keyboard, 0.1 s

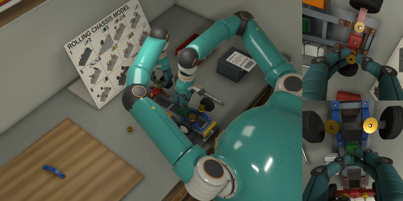R 112 1205 1071, -1 100 0, -62 -1 -79, 5, tips 0 -11 145, 12 10 146, -12 11 146. L 17 1196 1182, 0 100 0, -90 0 44, 10, tips 0 14 144, 12 -11 145, -12 -16 146. Base. Camera 1315, -1 74 67, 100 1 0

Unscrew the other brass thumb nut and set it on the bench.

R> z8 index 0 1 0 L> s1 q11 x10
